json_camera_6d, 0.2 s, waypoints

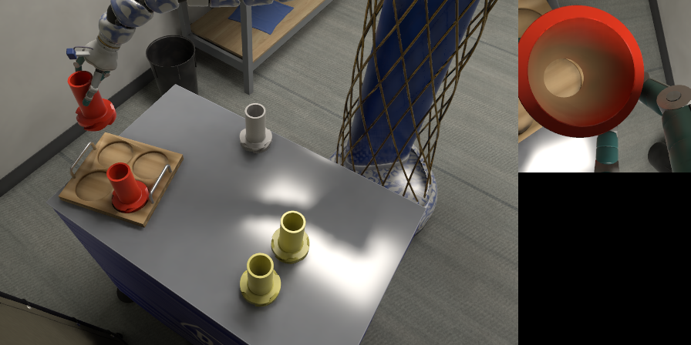R -476 -244 1165, -59 57 57, -23 -80 56, 46, tips 0 -66 148, 10 10 147, -10 10 147. Camera 1115, -1 -57 -82
{"arm": {"position": [-0.476, -0.244, 1.165], "rotation": [-0.774, -0.200, -0.601, -0.228, -0.797, 0.559], "gripper": 0.046, "thumb": [0.000, -0.066, 0.148], "index": [0.010, 0.010, 0.147], "middle": [-0.010, 0.010, 0.147]}}

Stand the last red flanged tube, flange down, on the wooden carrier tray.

{"arm": {"position": [-0.475, -0.238, 1.173], "rotation": [-0.773, -0.189, -0.605, -0.240, -0.796, 0.555], "gripper": 0.032, "thumb": [0.000, -0.052, 0.150], "index": [0.002, 0.000, 0.141], "middle": [-0.003, 0.000, 0.142]}}
